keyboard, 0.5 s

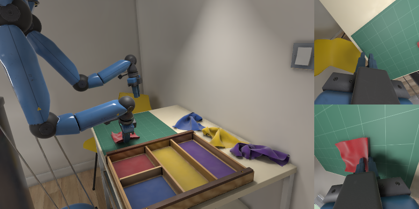R -187 474 958, -17 91 38, 37 42 -83, 14. L -153 353 1322, 8 100 4, -36 6 -93, 12. Base. Camera 1286, -2 31 95, 100 7 0

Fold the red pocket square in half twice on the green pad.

R> d5 r26 s11
